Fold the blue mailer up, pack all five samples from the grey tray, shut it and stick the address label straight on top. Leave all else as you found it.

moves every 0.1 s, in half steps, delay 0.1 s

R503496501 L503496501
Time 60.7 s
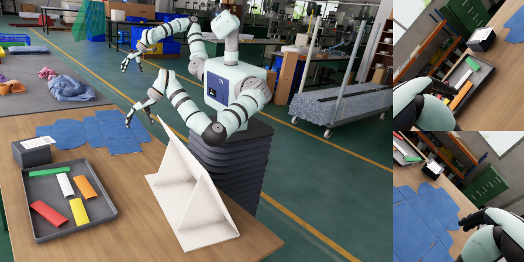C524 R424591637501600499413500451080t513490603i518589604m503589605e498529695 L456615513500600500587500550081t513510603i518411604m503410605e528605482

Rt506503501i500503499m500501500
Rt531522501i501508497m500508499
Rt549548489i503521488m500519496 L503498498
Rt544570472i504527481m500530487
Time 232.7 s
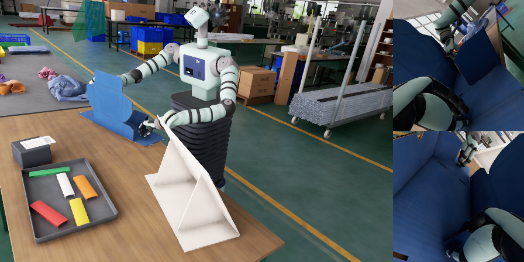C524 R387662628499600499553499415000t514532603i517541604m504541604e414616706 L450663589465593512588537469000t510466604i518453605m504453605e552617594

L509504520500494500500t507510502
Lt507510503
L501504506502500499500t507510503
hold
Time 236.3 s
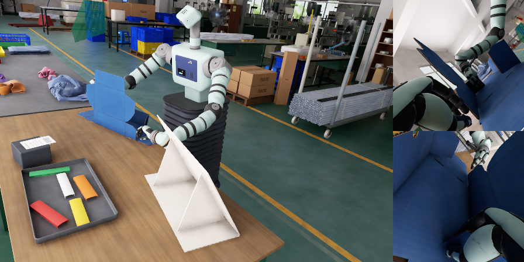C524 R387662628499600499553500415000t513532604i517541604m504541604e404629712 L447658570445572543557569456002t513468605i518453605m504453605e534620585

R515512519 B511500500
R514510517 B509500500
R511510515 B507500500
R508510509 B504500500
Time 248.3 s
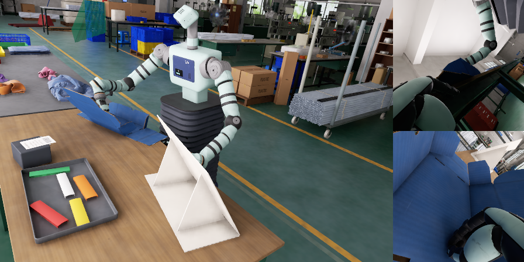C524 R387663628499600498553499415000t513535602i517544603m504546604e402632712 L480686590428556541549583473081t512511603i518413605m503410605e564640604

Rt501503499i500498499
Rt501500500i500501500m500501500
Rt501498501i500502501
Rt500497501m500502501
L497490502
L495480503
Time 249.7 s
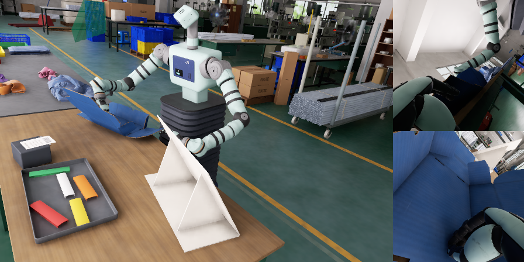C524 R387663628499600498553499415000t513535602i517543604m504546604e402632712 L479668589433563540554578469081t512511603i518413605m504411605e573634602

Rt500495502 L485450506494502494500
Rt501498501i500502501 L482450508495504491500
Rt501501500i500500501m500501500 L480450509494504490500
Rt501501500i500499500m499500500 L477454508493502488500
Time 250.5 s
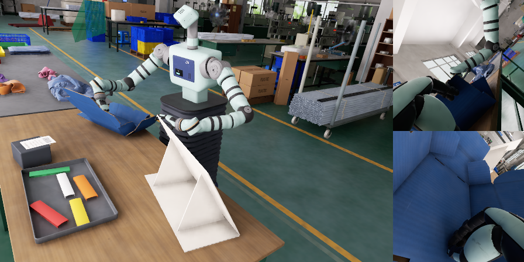C524 R387663628499600499553499415000t513535602i517544603m503546604e402632712 L472650592444574537563567461081t512511603i518413605m504411605e575623592

hold
Rt501497501 Lm499498500
Rt500496501i500503501
Rt500495501m500502501 L499498503497500499500
hold
L499498503500500500500
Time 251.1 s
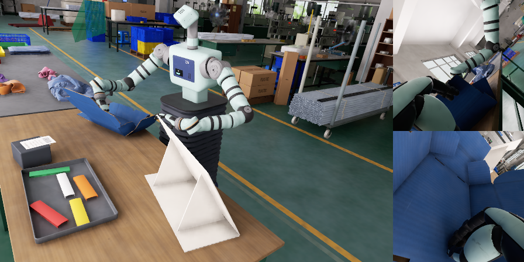C524 R387663628499600498553499415000t512534602i517544603m503546604e402632712 L472650592444574536563567460081t512511603i518413605m503410605e575622592

Rt501500500i500501500m500501500
Rt501503500i500499500m501500500 Lm501499500
Rt501505499i500498500m500499500
Rt501506498i500497499
Rt501505498i500498499
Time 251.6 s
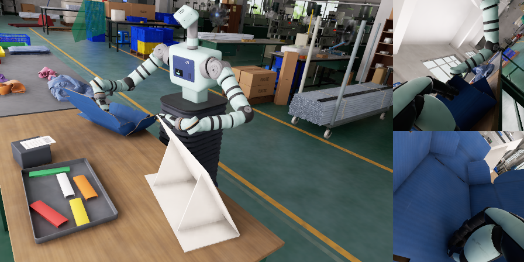C524 R387663628499600498553499415000t513535602i517544604m504546604e402632712 L472650592444574536563567461081t512511603i518413605m503410605e575622592

Rt501501500i500500499
Rt501498501i500502501m500502501
Rt501497501
Lm500500499
Ri500502501
Rt501497501
Rt501498501 Lm500499500
Rt501499501i500501501
hold
hold
Rt501497501i500502501
Rt501496501i500503501
Rt500495501i500504501m500502501
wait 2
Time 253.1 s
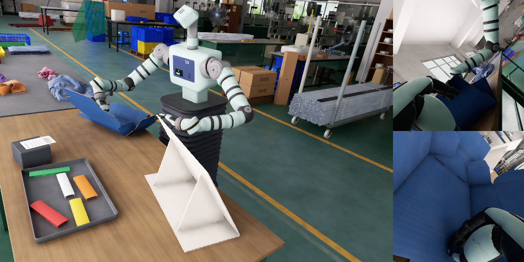C524 R387663628499600498553499415000t512534602i517544603m503546604e402632712 L472650592444574536563567461081t512511603i518413605m503410605e575622592

Rt501499501i500501501m500501501 Lm501499500
Rt501503500i500499500m500499500
Rt501504499i500498500
Rt501503499i500499500 Lm500499500
Rt501500500i500501500m500501500
Rt501498501i500502501
Rt501497501i500503501m500502501
Rt500496501m500502501
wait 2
Rt501498501i500502501 L491490505498500497500
Rt501501500i500500501m500501500 L483482507497500495500
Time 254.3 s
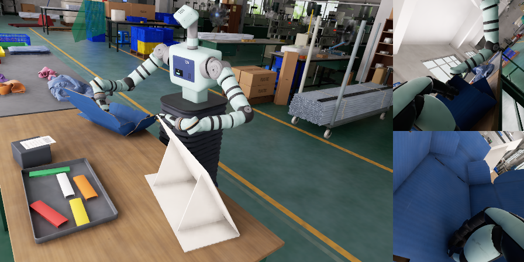C524 R387663628499600498553499415000t512534602i517544603m503546604e402632712 L472650592444574536563567461081t512511603i518413605m504410605e575622592

Rt501502500i500499500m501500500 L478476510496502493500
L472472511494502490500m499500500
Rt501501500i500501500 L471470514491500489500
Rt501499500i500502500m499501500 L471470514492500491500
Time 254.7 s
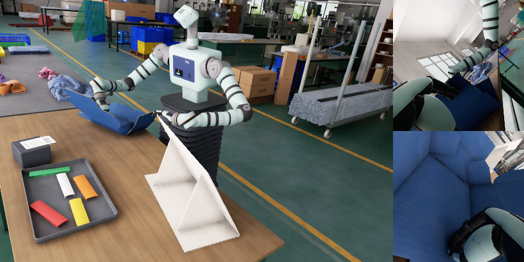C524 R387663628499600499553499415000t512535602i517543604m504546604e402632712 L468646594448578534566562458081t512511603i518413605m504410605e572619587

Rt501498501i500502501m499501501 L471472514494500490500
Rt501497501i500502501 L472476516493500488500
Rt501500500i500500501 L470478517491500489500e468480476
Rt501501500m500500501 L469480518491500489500m500498500
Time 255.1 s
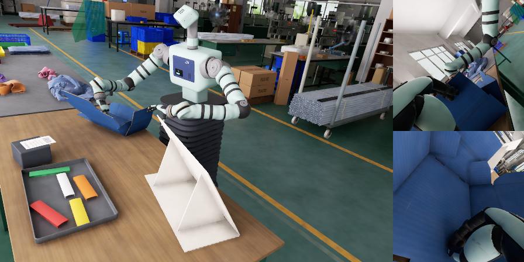C524 R387663628499600499553499415000t512535602i517544603m504546604e402632712 L462640596455584530571554455081t512511603i518413605m503411606e567612581

Rt501500500m500501500 L467482519491500489500
Rt501499500i500502500 L469482518493500488500
Rt501498501i500503501 L474486515495500491500
Rt501497501m500502501 L481490511495500496500
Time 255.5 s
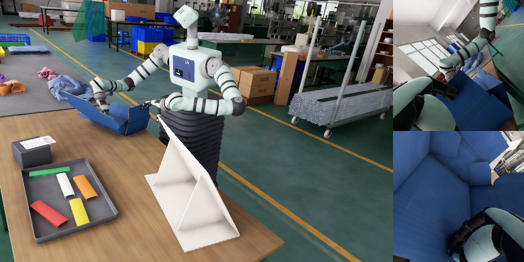C524 R387663628499600498553499415000t512534602i517543603m504546604e402632712 L455637600463590525576544452081t512511603i518413605m503411606e559608576

Rt501500501i500501501m500500501 L491492508498500497500
Rt501503499i500499500m500499500
L498498501m500498499
Rt501500500i500501500
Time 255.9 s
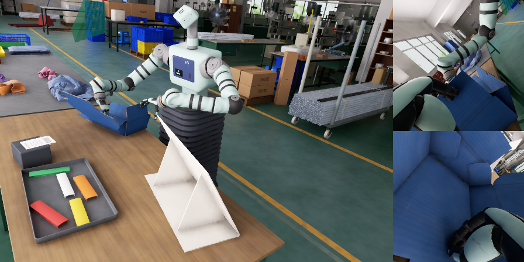C524 R387663628499600498553499415000t512535602i517543604m504546604e402632712 L453636601466591523577541451081t512511603i518413605m503411606e556606575

Rt501498501i500502501m500501501
hold
Rt501497501
Ri500503501
Rt500496501m500502501
Rt500495501i500504501
Rt500496501
Rt501498501i500502501 Lm500498500
Rt501502500i500499500m500500501
Rt501506498i500497499m500499499
Rt501505499m500499500
Rt501503499i500499500
Rt501501500m500501500
Rt501499500i500501500
Rt501498501i500502501m500502501
Rt501497501
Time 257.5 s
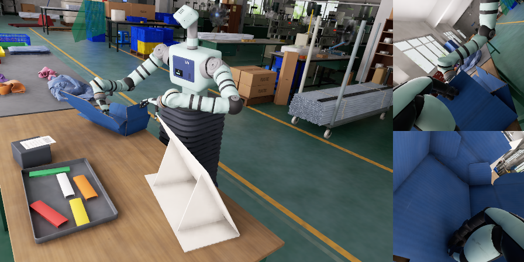C524 R387663628499600498553499415000t513535602i517543603m504546604e402632712 L453636601466591523577541451081t512511603i518413605m503410605e556606575

Rt501500501i500500501m500500501
Rt501501500
Rt501500500
Rt501498500i500502500m500501500 Lm500499499
Rt500497501i500503501 L506500499501500502500
Rt500496501i500504501m500502501 L520506491504500507500
Rt501498501i500502501 L534514483507500512500
Rt501501500i500499500m500500501 L546522479512500516500
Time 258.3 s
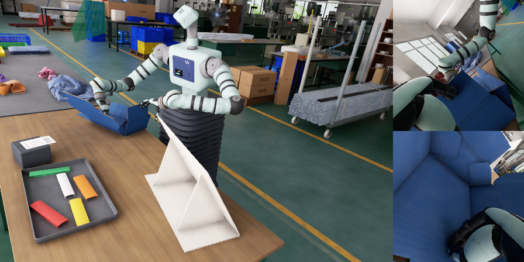C524 R387663628499600498553499415000t513535602i517544603m504546604e402632712 L455637600463590524576544452081t512511603i518413605m503410605e559607576

Rt501502500m500499500 L549530477513500518500
L549536477513500518500m500500501
Rt501501500i500501500m500501500 L548542480513500518500
Rt501499500 L544548484513498518500m500501501
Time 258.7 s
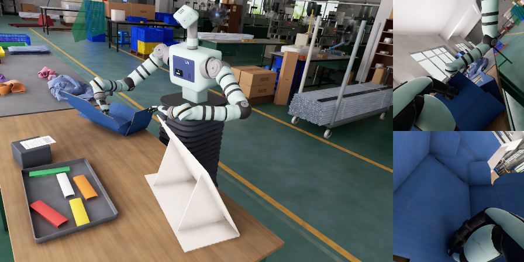C524 R387663628499600498553499415000t513535602i517544603m504546604e402632712 L465643594452581532569558456081t512511603i518413605m503409605e570615584

Rt501497501i500502501 L536544487509498516500m500501500
L526532493506498510500
Rt501500500i500500501 L514520497506498506500
Rt501502500i500499500m500499500
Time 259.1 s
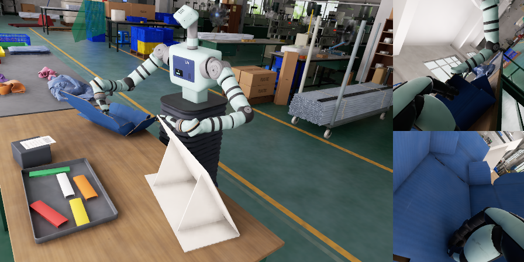C524 R387663628499600498553499415000t513535602i517544603m504546604e402632712 L473652591442572537561569462081t512511603i518413605m503410605e576623593

hold
Rt501501500i500501500
Rt501499500m500501500
Rt501497501i500502501m500502501
Ri500502501
Rt501498501 L501498502
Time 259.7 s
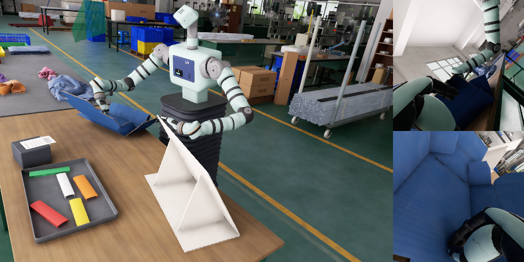C524 R387663628499600499553499415000t513535602i517544603m504546604e402632712 L474653591441571538561570463081t512511603i518413605m503410605e576624594

Rt501500500i500501500m500501500
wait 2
Rt501501500i500499500m500500501
Rt501505499i500497500m500498500
Rt501506498i500496499
hold
Rt501502499i500499500m500501500
Rt501499501i500501501
Rt501497501i500502501m500502501
Rt501496501i500503501m500502501
Rt501495501i500504501
Rt501495502m500502501
Rt501498501i500502501m500501501
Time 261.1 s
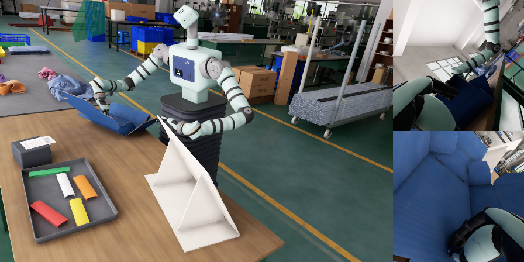C524 R387663628499600498553499415000t512535602i517543603m504546604e402632712 L474653591441571538561570463081t512511603i518413605m503410605e576624594

Rt501502500i500499500m500499500
Rt501503499i500498500
Ri500499500
Rt501501500
Rt501500500i500501500m500501500
Rt501498501i500502501
Rt501497501m500502501
Rt501498501
Rt501499501
hold
Rt501498501
Rt501497501i500502501
Rt501495501i500503501
Rm500502501
Rt501495502i500504502
Rt501496501i500503501
Rt501500500i500501500m500501500
hold
Rt501501500m500499500
Rt501505499i500498500
Rt502508497i500495498m500497499
R500504504500502500500t502507498i500496499m500498500
R503488505499508498500t501496501i500505501m500507501
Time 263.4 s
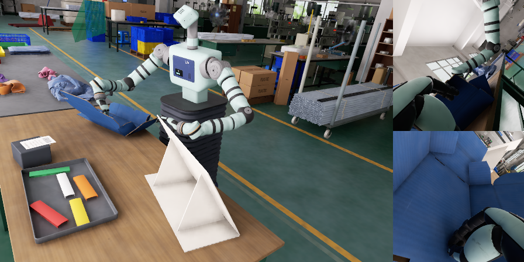C524 R387663628499600498553499415000t513536602i517543603m504545603e402632712 L474653591441571538561570463081t512511603i518413605m503410605e576624594

R506468506499514498500t500480503i500520503m500520502 L499496503
R510446506496520497500t500470503i501527502m500524502
R518436508495524496500t500473502i500525501
R528442517495530496500m500513500
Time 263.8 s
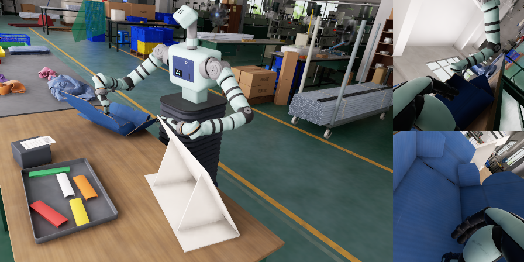C524 R389655628500600497541497409035t513517605i518564606m504564606e401632715 L474653591441571538561570463081t512511603i518413605m503410605e576624594

R533452523496534497500e507512533
R535462526495534498500
R536468528495534498500
R535470529496536497500
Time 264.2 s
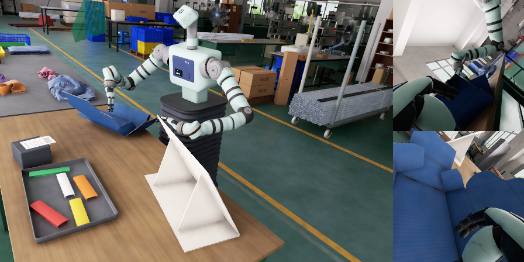C524 R396645633500600493517493402056t513505605i518574606m504573606e401634722 L474653591441571538561570463081t512511603i518413605m503410605e576624594

R536472528496536497500
R538476527495534498500
R538482527493534499500e525522516
R541494528491534500500e536530514
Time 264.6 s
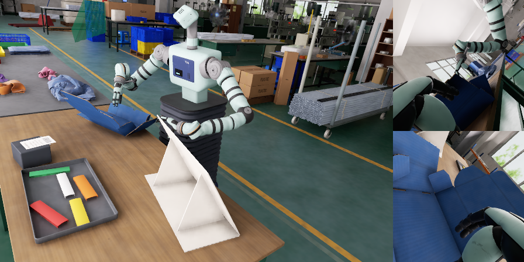C524 R404640639499599489489489401056t513505605i518574606m504574606e404637728 L474653591441571538561570463081t512511603i518413605m503410605e576624594

R542504527492534502500e546534516
R542508527492534502500e553536514
R541508528490532503500
R538518527490532503500
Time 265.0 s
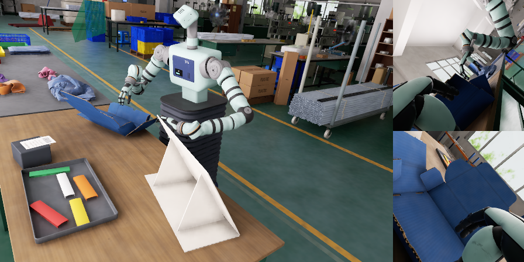C524 R413641644493598483464482409056t513505605i518574606m504574606e414644732 L474653591441571538561570463081t512511603i518413605m503410605e576624594

R533530523492530502500
R517548509495518503500
R500560496498506501500
R493550492
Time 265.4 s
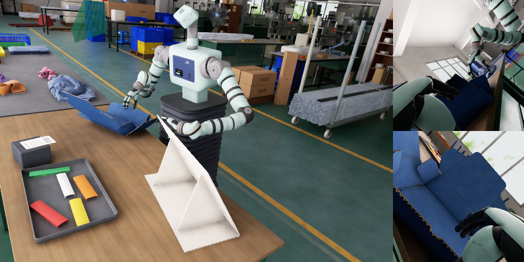C524 R418650647488597479449476417056t513505605i518574606m504574606e426650738 L474653591441571538561570463081t512511603i518413605m503410605e576624594

R494532494500500500500e492496511
R499514498e491496505
hold
hold
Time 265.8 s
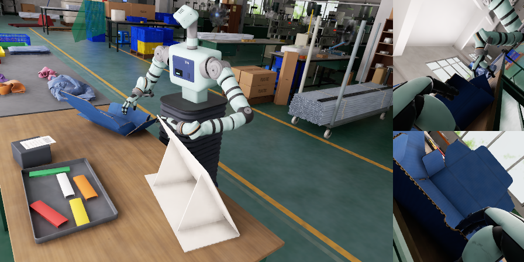C524 R418656646488597479449476418056t513505605i518574606m504574606e425649741 L474653591441571538561570463081t512511603i518413605m503410605e576624594

hold
R498498501
hold
hold
hold
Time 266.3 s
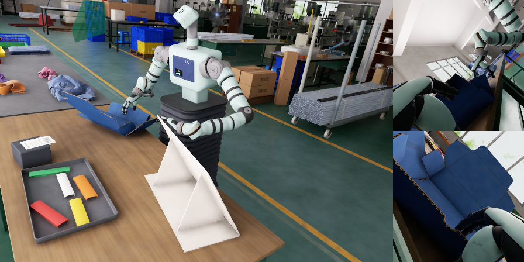C524 R417656646488597479449476418056t513505605i518574606m504574606e425649741 L474653591441571538561570463081t512511603i518413605m503410605e576624594

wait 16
Rm500499500
Rt500504500i500496500m500495500
hold
Ri500496500m500495500
Rt500503500i500496500m500495500
Rt500503500i500495500m500495500
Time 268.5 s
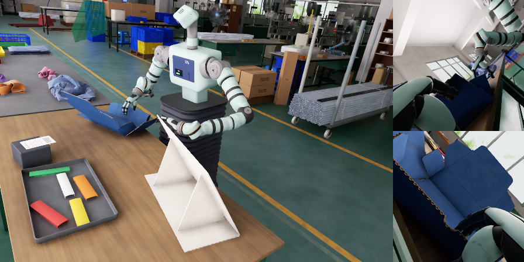C524 R417656646488597479449476418048t513508605i518570606m504568606e425649741 L474653591441571538561570463081t512511603i518413605m503410605e576624594

Rt500504500m500494500
Ri500495500m500494500
Rt500504500i500495500m500494500
Rt499504500i500494500m500494500
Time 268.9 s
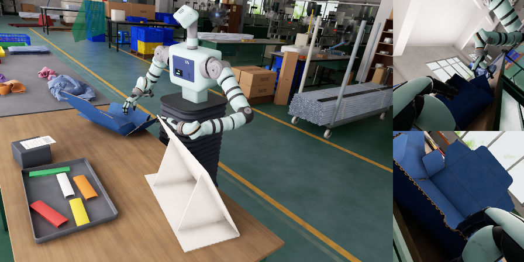C524 R417656646488597479449476418038t513512605i517564606m504562606e425649741 L474653591441571538561570463081t512511603i518413605m503410605e576624594

Rt499505500i500494500m500494500
Rt500505500i500494500m500494500
Rt500505500i500494500m500494500
Rt500506500i500494500m500494500
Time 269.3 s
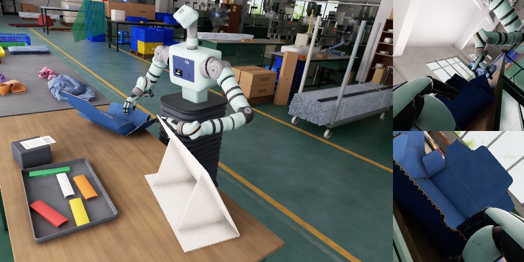C524 R417656646488597479449476418026t513517605i517557606m504554606e425649741 L474653591441571538561570463081t512511603i518413605m503410605e576624594

Rt500506500i500494500m500494500
Rt500506500i500494500m500494500
Rt500506500i500494500m500494500
Rt500506499i500494499m500499499
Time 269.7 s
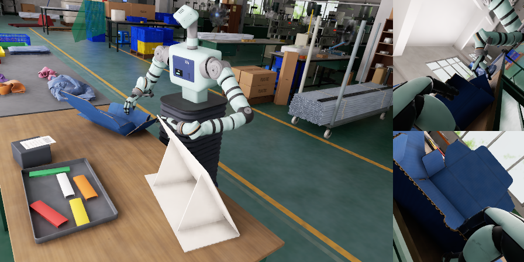C524 R417656646488597479449476418013t513524605i517550606m504548606e425649741 L474653591441571538561570463081t512511603i518413605m503410605e576624594

Rt500506499i500493499
Rt500506500i500494500
Ri500498500
Rt500504500i500501500
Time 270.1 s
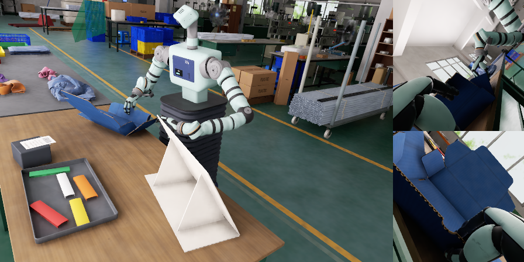C524 R417656646488597479449476418003t513530605i518545606m504547605e425649741 L474653591441571538561570463081t512511603i518413605m503410605e576624594

Rt501508497i500493497m500498499
Rt502522489i499483492m500493496
Rt505533480i497474486m500488494
Rt505535478i497472484
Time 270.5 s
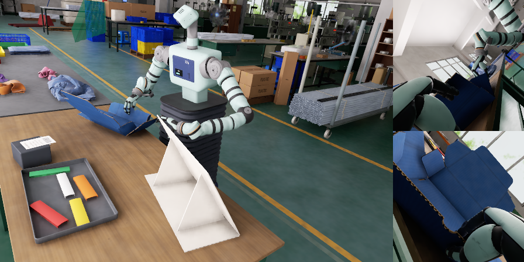C524 R417656646488597479449476418000t513533604i517544605m504545603e425649741 L474653591441571538561570463081t512511603i518413605m503410605e576624594

Ri498472483
hold
hold
hold
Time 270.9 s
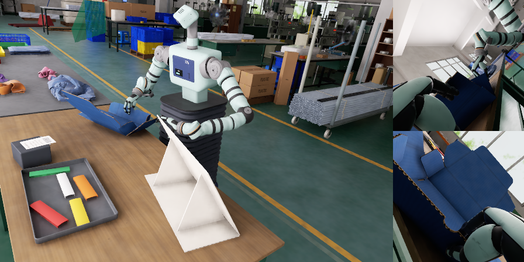C524 R417656645488597479449476418000t513533604i518543605m502543603e425649741 L474653591441571538561570463081t512511603i518413605m503410605e576624594

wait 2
R498496501507500496500
R496496497514500492500
R493496492520500487500
R491494491525500484500
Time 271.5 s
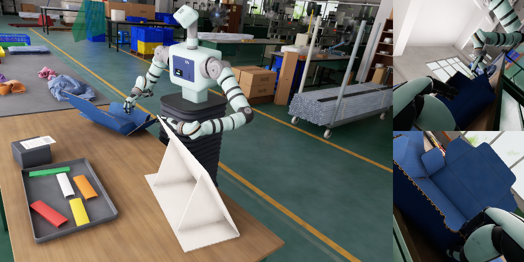C524 R417656645491598484448482417000t513533604i518543605m502543603e425650738 L474653591441571538561570463081t512511603i518413605m503410605e576624594

R491494489526500485500
R491494489526500485500
R491494489525498484500
R491496489525498484500
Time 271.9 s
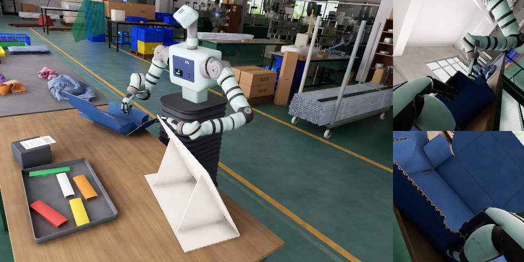C524 R415655643503600503447504415000t513533604i518543605m502543603e425650724 L474653591441571538561570463081t512511603i518413605m503410605e576624594

R495496491521500488500e493490451
R497498495514500492500e483488473
R497502499507500496500e482490492
R499506503e482492505
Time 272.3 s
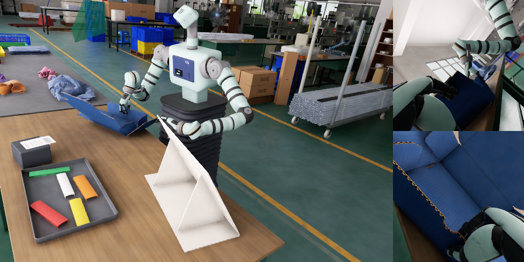C524 R414655641513597518449522417000t513533604i518543605m502543603e424649714 L474653591441571538561570463081t512511603i518413605m503410605e576624594

R499508503
R499510503
hold
hold
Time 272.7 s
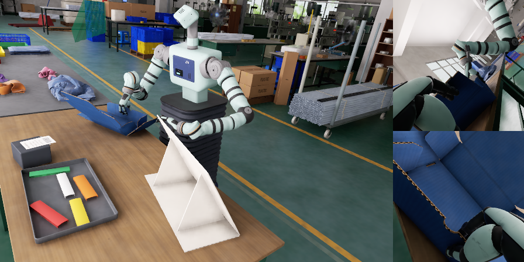C524 R414655641513597519449523417000t513533604i518542605m502542603e422647714 L474653591441571538561570463081t512511603i518413605m503410605e576624594

hold
hold
hold
hold
hold
hold
hold
hold
Rt504535478
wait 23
Rt504536477m502494497
hold
hold
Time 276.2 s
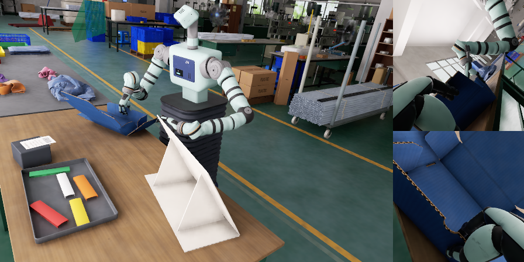C524 R414655641513597519449523417000t513533604i517542605m504542602e422647714 L474653591441571538561570463081t512511603i518413605m503410605e576624594

R500512504m500496498 L495488507496500497500
R500514504 L491480512495500496500
Rt506536478i497475485m499492496 L486474517495500491500
L481468520494500490500
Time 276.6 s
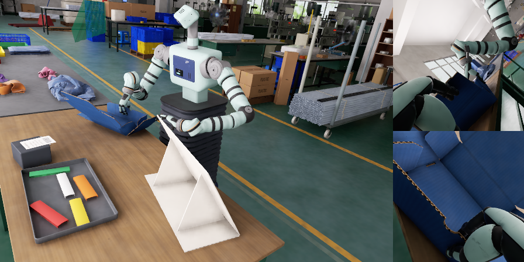C524 R414656641513597519449523417000t512533604i517542605m504542603e422647714 L473651593443574536563568461081t512511603i518413605m503410605e576623593

L475466516494500490500
L473468513494500490500
L468470513491500489500
L468470516491502489500e473476472
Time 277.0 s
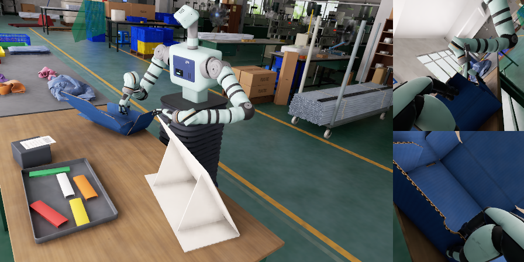C524 R414656641513597519449523417000t513532604i518541605m502542603e422647714 L468644596449580532568560458081t512511603i518413605m503411605e574617587

L467472519493502488500
L466474517493500488500
L464476518491500489500
L464478518490500487500
